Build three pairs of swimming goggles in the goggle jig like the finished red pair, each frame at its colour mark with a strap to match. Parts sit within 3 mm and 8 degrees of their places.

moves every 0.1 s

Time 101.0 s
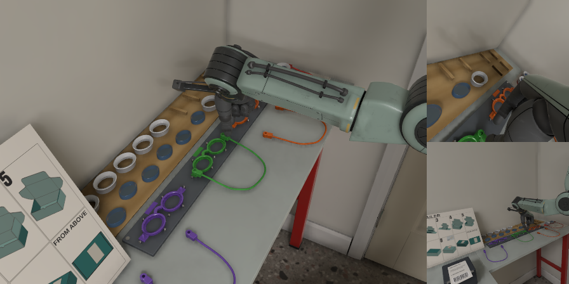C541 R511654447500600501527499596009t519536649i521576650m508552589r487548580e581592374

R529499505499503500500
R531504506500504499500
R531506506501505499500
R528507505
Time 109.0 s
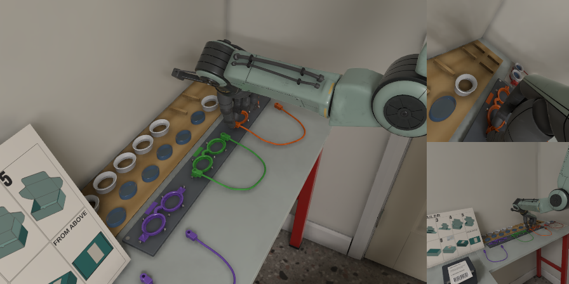C541 R512659457501600500546500589000t520542648i522569649m508554577r487551568e573589381

R499498500
hold
hold
hold
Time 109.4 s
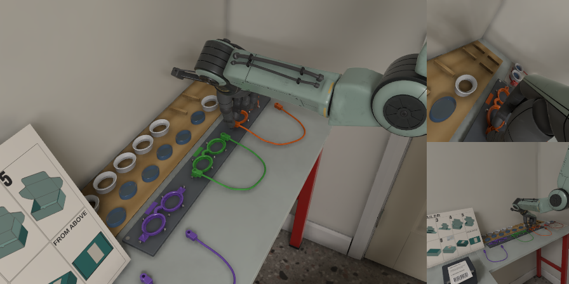C541 R512659457501600500546500589000t520542648i522569649m508554577r487551568e573589381

R501499500
R501498500
hold
hold
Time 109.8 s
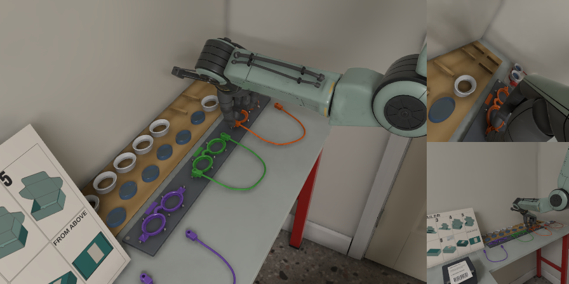C541 R512658457501600500546500589000t520542648i522569649m508554577r487551568e573589381

hold
Rt501505499
R500501500t501504499i500496499
Rt500501500i500499500
Rt500499500i500501500
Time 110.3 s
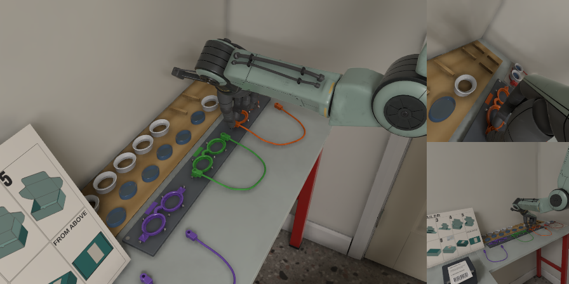C541 R512659457501600500546500589001t520542648i522570650m508554577r487551568e573589381

hold
Rt500499500i500501500
Rt500499500i500501500
Rt500498500i500502500
Ri500502500m500500502r500499502
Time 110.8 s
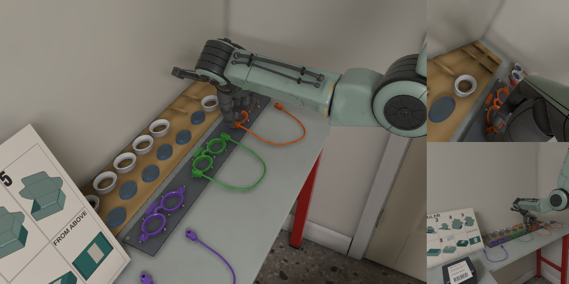C541 R512659457501600500546500589003t519540648i522571650m508554577r487551568e573589381

Rt500497500i499503500m500501504r500498506
Ri499503500m500499508r500497508
Rm500500505r500498507
Rm500501504r500500505
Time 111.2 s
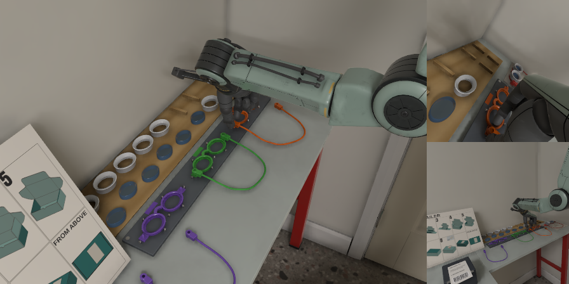C541 R512659457501600500546500589007t519537648i521575650m508553583r487548575e573589381

Rm500500503r500500503
Rm500500503r500500502
hold
R500499500m500500502r500500501
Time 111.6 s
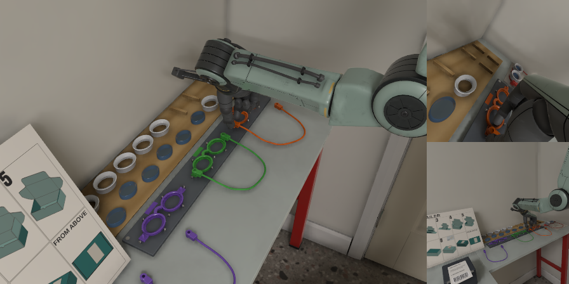C541 R512659457501600500546500589008t519537648i521575650m508553587r487548579e573589381

R501492501
R504485503
R512484510500502500500m500499502
R521488517500506500500
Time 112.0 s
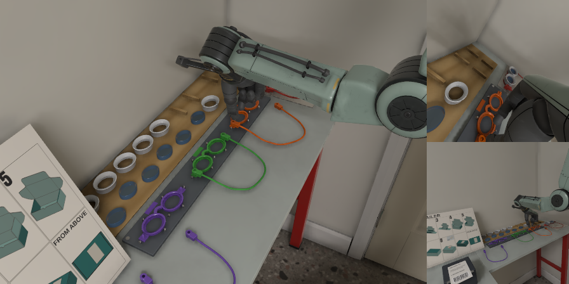C541 R515654459501600500548500588008t519537648i521575650m508553588r487548580e574590381

R525496520500510500500
R526502520500513500500
R526503520500514500500
R525503520500514500500
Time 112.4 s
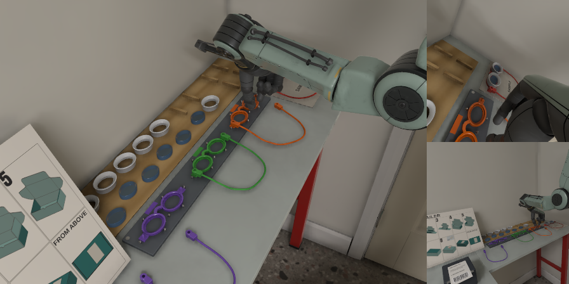C541 R526653468500600499563500578007t519537648i521575650m508552590r487548580e575589385

R526504519500514500500
R526505518500513500500
R522507517500509500500
R518509515
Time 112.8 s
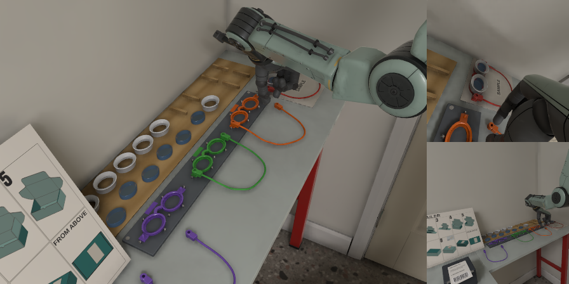C541 R538656477499600499576502565007t519537648i521575650m508552590r487548580e575588390

R513508510501501499500
R508505506
R504503502
R501501500500500500500
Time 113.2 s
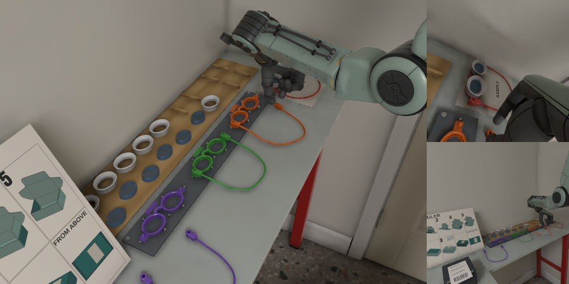C541 R542658480500600499577501564007t519537648i521575650m508552590r487548580e576588392

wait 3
R500500500
R501502500
R501504500
R501505500500499501500
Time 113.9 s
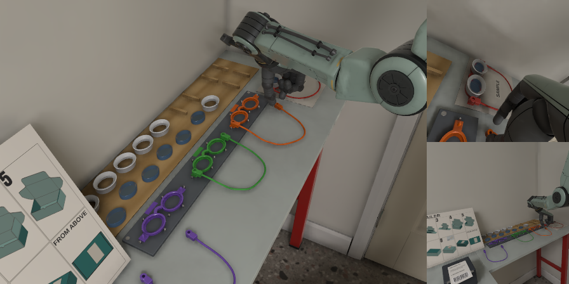C541 R542659479500600499577501564007t519537648i521575650m508552590r487548580e576588392

R501505500
R501505499
R501505500
R501505500
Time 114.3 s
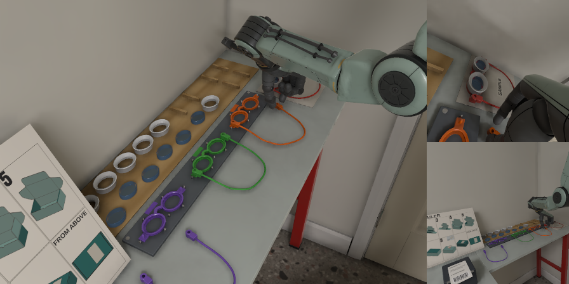C541 R542662479499600499576501565007t519537648i521575650m508552590r487548580e576588391

R501504500
R500503499
R500503499i500501501
R500500500t500501500i500499500m499500499
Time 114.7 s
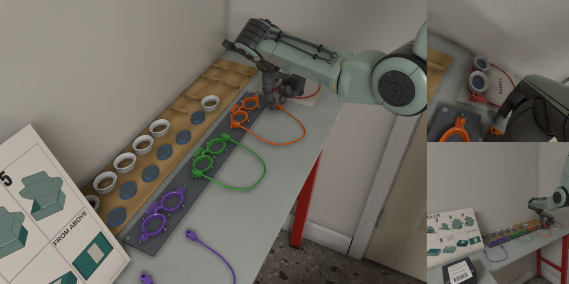C541 R542663479499600500576501565007t519537648i521575650m508552590r487548580e576588391

Rt501505499i501495499m500500497r500501497
Rt501507498i501493498m500499496r500500496
Rm500500496
Rt500504499m500500496r500500497
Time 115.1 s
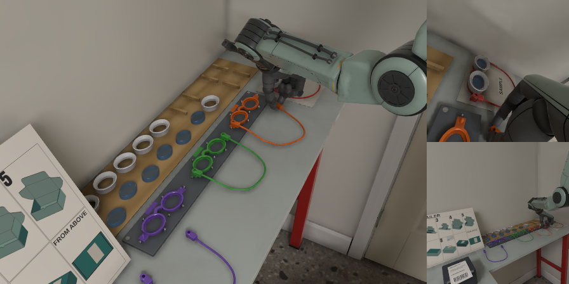C541 R542663479499600499576501565000t520542647i522571649m508552586r487548576e576588391

Rm500500496r500500497
Rt500501500i500499500m500500496r500500497
Rt499496501i499505501m500500496r500500497
R500501499i499504501m500501500r500501500
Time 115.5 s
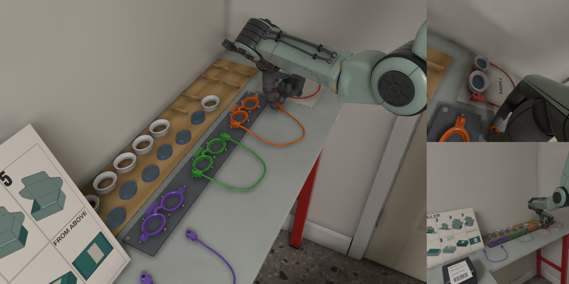C541 R542663479499600499576501565001t520541647i522572649m508552581r487548573e576588391

Rt500501500i500499500m500500502
R500502500t500505499i500496499m500501500r500501500
R500502500499500500500m500500498r500501498
Rt500504499i500496499m500500497r500501497
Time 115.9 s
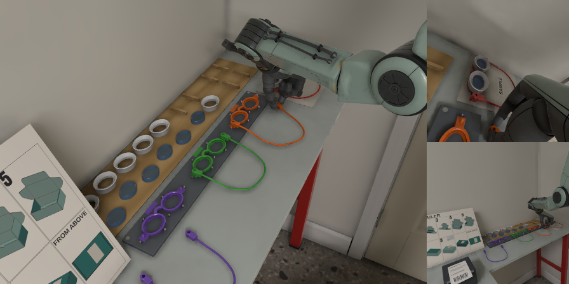C541 R542663479499600499576501565001t520542647i521572649m508553581r487550572e576588392

Ri501496499m500500497r500501497
R500501499m500501497r500501497
Rm500501497
R500501500
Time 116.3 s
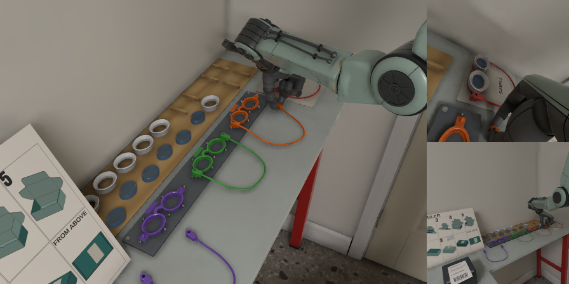C541 R542663479499600499576502565001t520542647i522571649m508554578r487551569e576588391

Rt501504499r499501499
Rm500500499
hold
R500496500
